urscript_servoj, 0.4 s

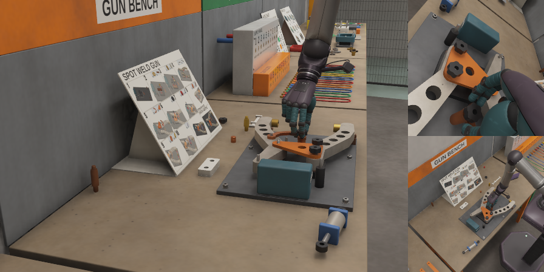R joints -9 61 -7 110 -83 -41 16, 436 128 86, 0 0 -100, 24 97 0, 35, tips 15 21 125, 24 71 126, 6 71 126, -10 40 66, -21 39 60. Torso joints 905. Base. Camera 293 1368 487, 31 -90 -32, -95 -32 -1
servoj([-0.1568, 1.0712, -0.1293, 1.9162, -1.4476, -0.7192, 0.2812])
rq_move(163)
set_thumb([0.015, 0.021, 0.125])
set_index([0.024, 0.071, 0.126])
set_middle([0.006, 0.071, 0.126])
set_ring([-0.010, 0.040, 0.066])
set_little([-0.021, 0.039, 0.060])
set_torso([0.905])
set_base([0.000, 0.000, 0.0000])

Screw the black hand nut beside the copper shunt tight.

servoj([-0.1568, 1.0714, -0.1292, 1.9160, -1.4468, -0.7185, 0.2809])
rq_move(232)
set_thumb([0.015, 0.030, 0.125])
set_index([0.024, 0.061, 0.126])
set_middle([0.006, 0.061, 0.126])
set_ring([-0.010, 0.041, 0.065])
set_little([-0.021, 0.039, 0.059])
